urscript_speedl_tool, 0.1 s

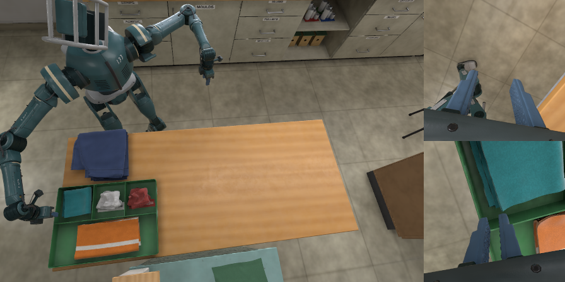R -663 1227 101, 15 99 2, 98 -15 12, 14. L 58 1147 873, 0 100 -1, 35 -1 -94, 44. Base. Camera 1323, 7 92 38, 100 -8 0

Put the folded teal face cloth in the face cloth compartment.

speedl(in_tool([-0.004, 0.008, -0.006, 0.24, -0.05, 0.02]), a=5) # right
rq_move(223) # right
speedl(in_tool([0.000, 0.000, 0.000, 0.00, 0.00, 0.00]), a=5) # left
rq_move(153) # left
set_base([0.000, 0.000, 0.00])
